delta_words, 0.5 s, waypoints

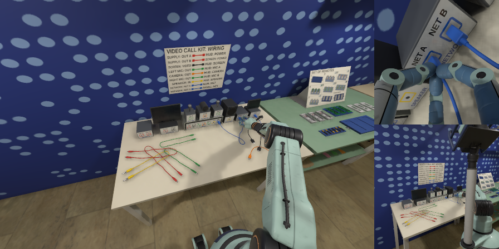R 455 687 774, -19 41 89, 12 91 -39, 3, tips 0 -10 146, 7 4 142, -9 4 142. Base. Head -14 44. Camera 731, 0 69 72, 100 0 0

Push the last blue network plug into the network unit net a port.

R down 1 near 4 tipaway 0 close 3t500499500i493497497m508496497 B501500501
